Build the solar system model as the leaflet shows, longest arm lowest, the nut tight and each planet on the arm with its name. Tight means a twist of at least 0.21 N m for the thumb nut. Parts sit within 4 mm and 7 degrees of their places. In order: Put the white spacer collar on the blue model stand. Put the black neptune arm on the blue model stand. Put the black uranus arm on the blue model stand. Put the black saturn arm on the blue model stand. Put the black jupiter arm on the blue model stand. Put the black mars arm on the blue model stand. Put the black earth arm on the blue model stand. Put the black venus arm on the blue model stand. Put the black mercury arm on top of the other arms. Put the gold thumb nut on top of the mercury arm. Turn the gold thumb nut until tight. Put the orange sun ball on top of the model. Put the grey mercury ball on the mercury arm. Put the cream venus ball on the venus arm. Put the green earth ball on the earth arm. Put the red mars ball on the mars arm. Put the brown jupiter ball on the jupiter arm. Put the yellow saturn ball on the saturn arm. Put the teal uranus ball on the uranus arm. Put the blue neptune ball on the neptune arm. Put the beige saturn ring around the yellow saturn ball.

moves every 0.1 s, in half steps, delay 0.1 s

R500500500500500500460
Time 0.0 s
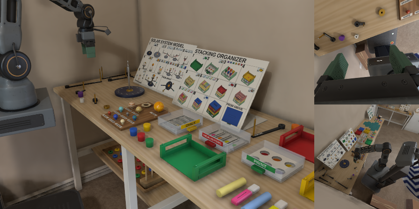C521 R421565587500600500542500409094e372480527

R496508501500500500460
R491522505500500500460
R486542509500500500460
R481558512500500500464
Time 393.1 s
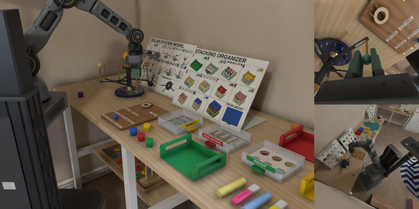C521 R478593583500600500490500400020e412498554

hold
R498504501
R498502501
R500500500
R500498500
R500496500
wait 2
R500496500500500500514
R500496500500500500511
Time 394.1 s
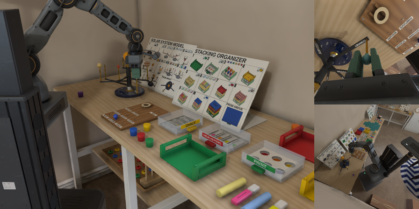C521 R478593583500600500490500400020e411498554

hold
hold
hold
hold
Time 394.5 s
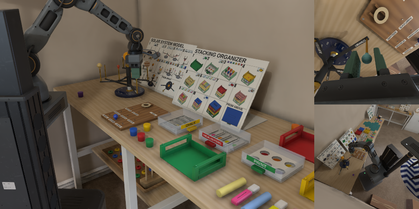C521 R478592583500600500490500400031e411498554

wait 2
R500496500
R500492500
R500488500
R498484501
R497474499
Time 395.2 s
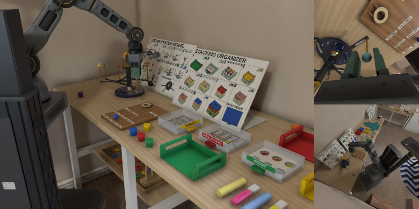C521 R478590583500600500490500400031e410497554

R496464495
R491466478
R483476459
R472494438
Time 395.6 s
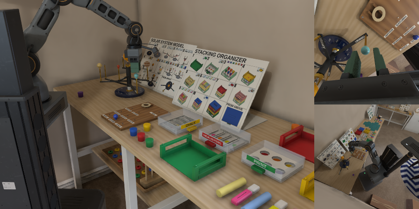C521 R476584580500600500490500400031e406493551

R466508425
R463520415
R465526417
R467536422
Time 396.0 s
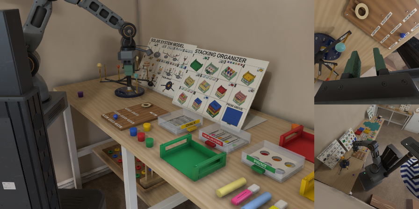C521 R468587562500600500490500400031e400489544

R468546424
R468550426
R471548427
R471550429
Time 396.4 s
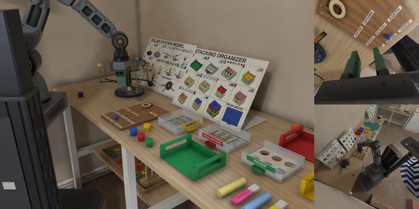C521 R463595548500600500490500400031e400489539

R472554431
R476558445
R482558462
R489552478
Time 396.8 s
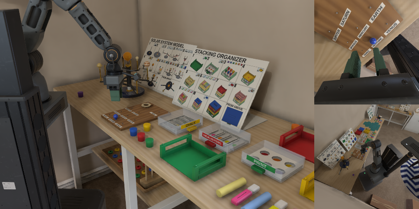C521 R458607535500600500490500400031e405491535

R494546489
R499534496
R500526500
R502520499
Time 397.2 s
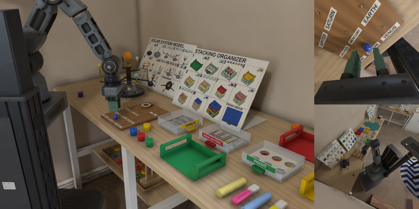C521 R456616533500600500490500400031e411495534

R502516499
R502514499
R500512500
R500508500
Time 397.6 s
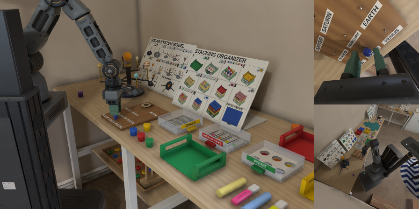C521 R457619533500600500490500400031e414497534

R500506500
hold
hold
hold
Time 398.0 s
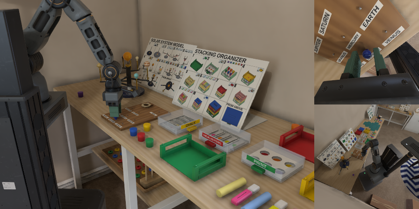C521 R457620533500600500490500400031e414497534

R501504502
R501508502
R500514500
R498516501
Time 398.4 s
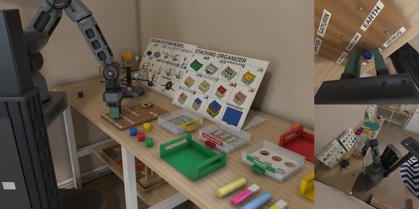C521 R457622533500600500490500400031e416498534

R498516501
R498512501
R499506498
hold
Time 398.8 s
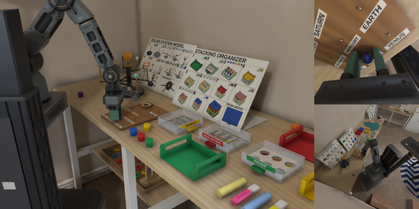C521 R457624533500600500490500400031e417499534

hold
hold
R500500500500500500496
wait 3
R500500500500500500505
R500500500500500500505
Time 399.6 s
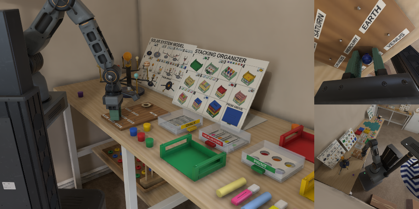C521 R457624533500600500490500400025e417499534

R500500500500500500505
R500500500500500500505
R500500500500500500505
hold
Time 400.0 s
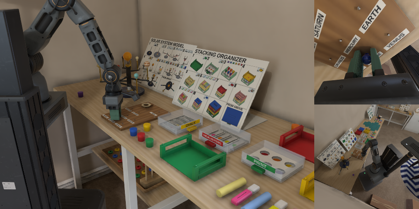C521 R457624533500600500490500400019e417499534

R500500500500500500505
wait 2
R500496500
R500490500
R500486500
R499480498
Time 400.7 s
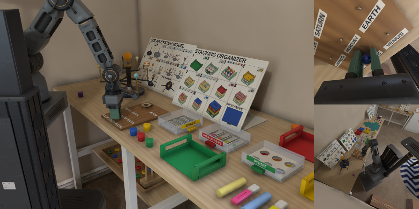C521 R457622533500600500490500400019e416498534

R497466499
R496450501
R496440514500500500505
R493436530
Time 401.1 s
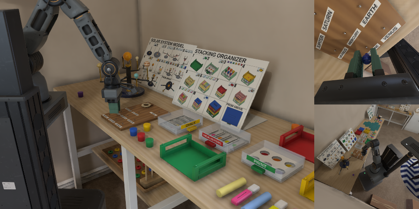C521 R456613534500600500490500400019e409493535

R488436556
R484438576
R482440588
R482442588
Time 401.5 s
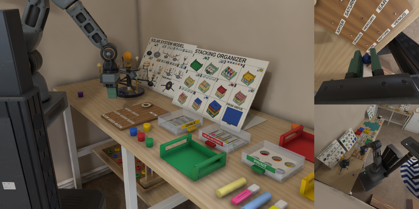C521 R453600548500600500490500400019e397487540

R480444588
R480444588
R480444588
R479446586
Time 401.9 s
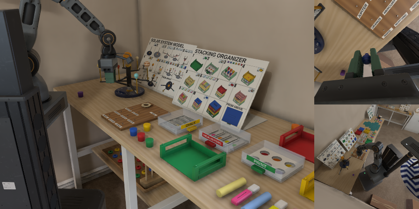C521 R448588566500600500490500400019e387485543

R478448589
R474454592
R476468598
R478484603
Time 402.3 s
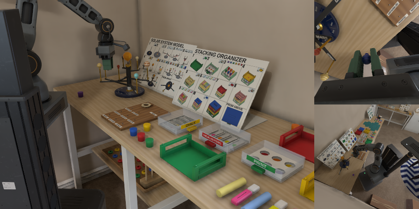C521 R443579587500600500490500400019e383484546

R479492605
R476492604
R476492602
R476492604
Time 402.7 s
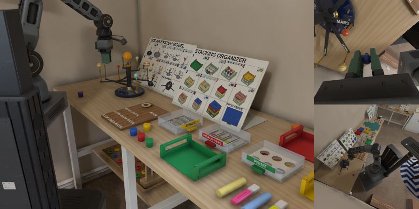C521 R438577606500600500490500400019e386486554

R477494606
R477494606
R477500606
R477504608
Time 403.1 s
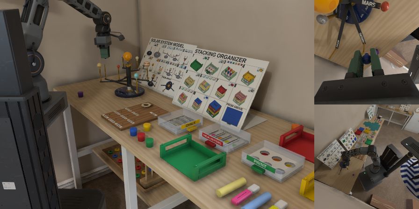C521 R433576628500600500490500400019e389490565

R477512608
R477518606
R478524603
R481526598
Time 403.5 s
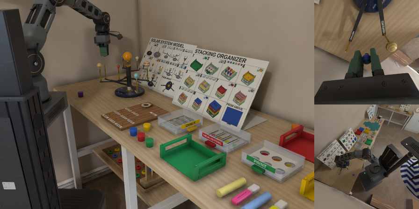C521 R428579650500600499490499400019e391499579

R483526585
R482526571
R488532548
R492538528
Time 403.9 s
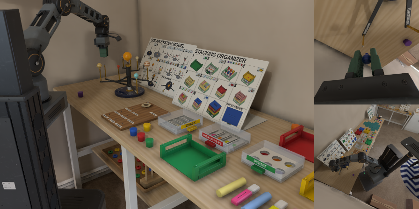C521 R425584664500600500490500400019e392509590

R497536509
R499528503
R500520500
R500516500
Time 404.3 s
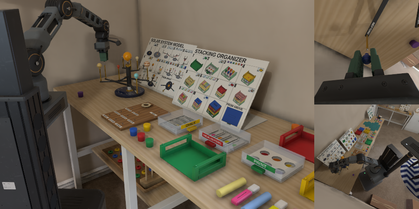C521 R424591666500600500490500400019e392512592

R500514500
R500512500
R500508500
R500504500
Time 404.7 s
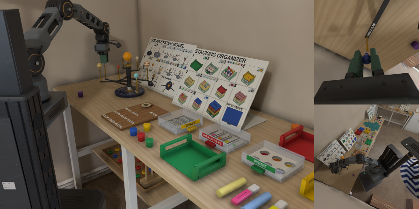C521 R424593666500600500490500400019e393513593

R500502500
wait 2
R499500498
R499502498
hold
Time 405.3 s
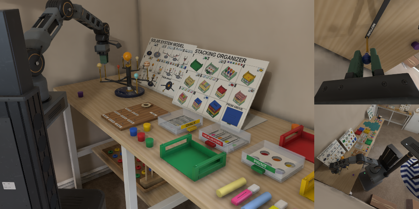C521 R424593666500600500490500400019e393513593

hold
R499500498
hold
hold
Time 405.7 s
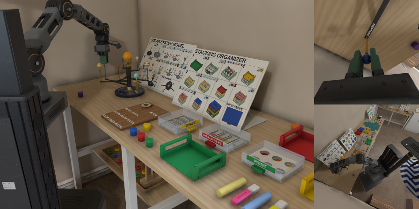C521 R424593665500600500490500400019e393512593

R500502500
hold
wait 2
R500502500
R500504500
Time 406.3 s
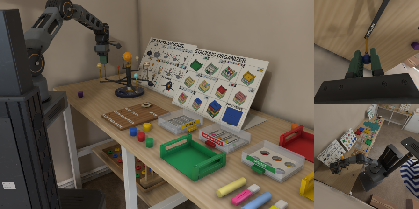C521 R424594665500600500490500400019e393512593

R500504500
R500504500
R500504500
R500504500
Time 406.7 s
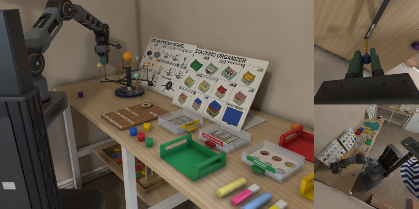C521 R424595665500600500490500400019e393513593

R500504500
R500504500
R500504500
R500506500
hold
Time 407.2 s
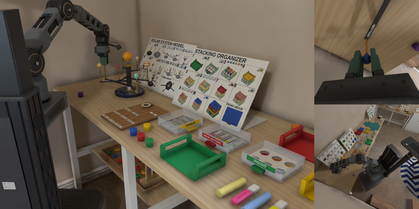C521 R424595665500600500490500400019e393513593

R500506500
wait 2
R499502498
R499500498
R500498500
R500496500
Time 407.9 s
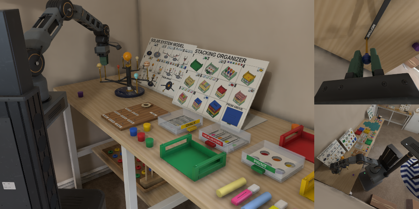C521 R424595665500600500490500400019e393513593

R500494500
R500494500
hold
R500494500
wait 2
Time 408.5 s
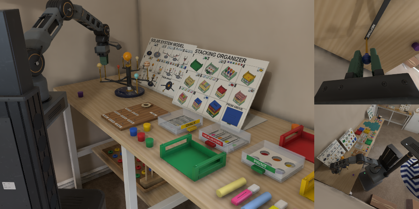C521 R424594665500600500490500400019e393513593

R500504500
hold
R500504500
R500506500
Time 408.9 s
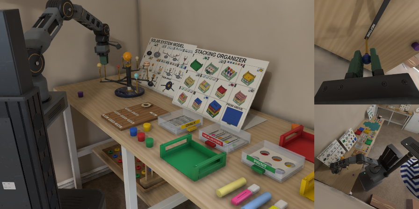C521 R424594665500600500490500400019e393513593

R500506500
R500504500
R500506500
hold
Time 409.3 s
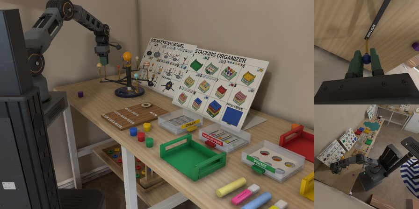C521 R424595665500600500490500400019e393513593

R500508500
R502508499
hold
hold
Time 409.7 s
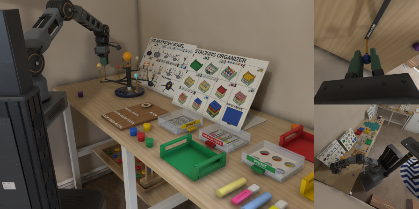C521 R424596665500600500490500400019e393513593

R499504498
R499502498
R499500498
R500498500
R500498500
R498498501
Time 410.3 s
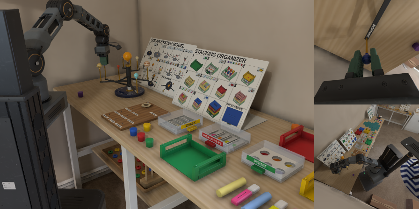C521 R424595665500600500490500400019e393513593

R497496499
hold
R500498500
hold
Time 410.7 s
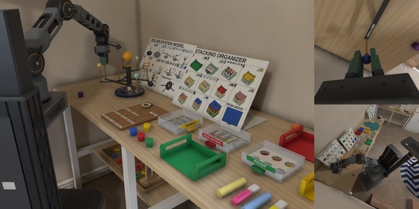C521 R424595665500600500490500400019e393513593

hold
R500502500
R500504500
hold
R500502500
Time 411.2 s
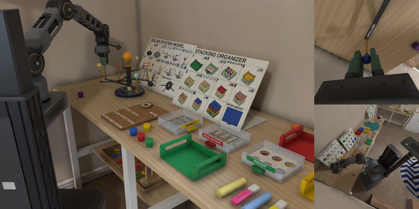C521 R424595665500600500490500400019e393513593

R500504500
R500506500
R500506500
R500508500
R500508500
R500510500
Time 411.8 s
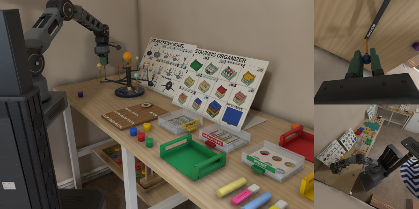C521 R424596665500600500490500400019e393513593

hold
hold
R502508499
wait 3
R502506499
R502504499
R502502499
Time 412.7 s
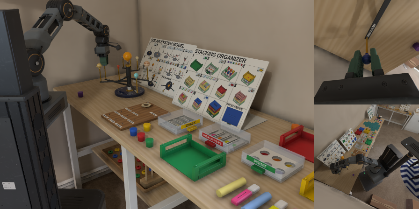C521 R424596666500600500490500400019e393513593

R500500500
R500498500
R500498500
R501498497
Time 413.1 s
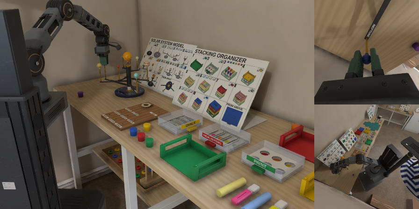C521 R424595665500600500490500400019e393513593

R502496499
hold
R500498500
hold
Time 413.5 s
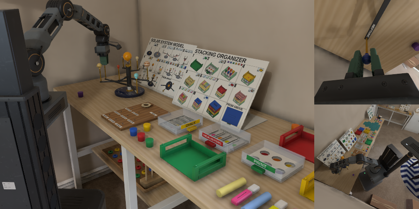C521 R424595665500600500490500400019e393513593

hold
R500496500
R500492500
R498486501
R498482501
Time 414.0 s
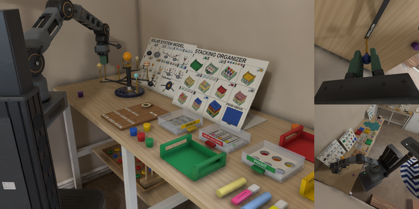C521 R424593665500600500490500400019e393512593

R500480500
R499482498
R500486500
R501490502
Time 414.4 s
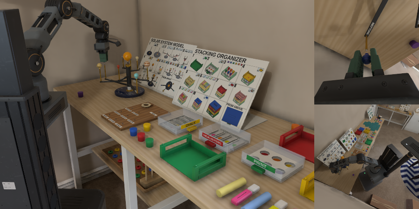C521 R424590665500600500490500400019e392511592

R503498501
R502504499
R500510500
R500512500
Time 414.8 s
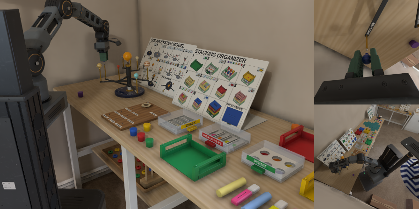C521 R424590665500600500490500400019e392511592

R500514500
R500512500
R500510500
R500508500
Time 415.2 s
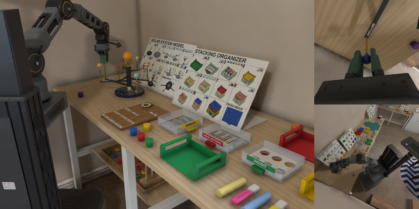C521 R424593665500600500490500400019e392512593

hold
hold
hold
R500502500
R500504500
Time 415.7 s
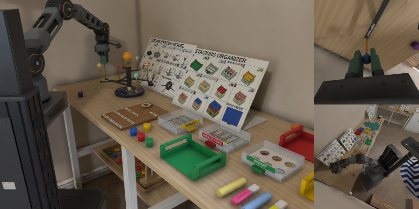C521 R424593665500600500490500400019e393512593

R500506500
hold
R500504500
R500504500
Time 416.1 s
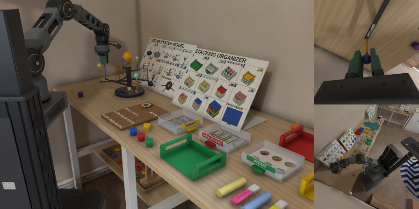C521 R424594665500600500490500400019e393513593

R500504500
R500502500
R500504500
hold
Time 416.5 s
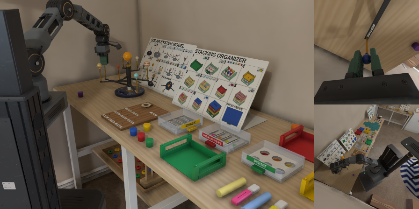C521 R424595665500600500490500400019e393513593

hold
R500500500
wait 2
R502502499
R502504499
R500506500
R500508500
R499508498
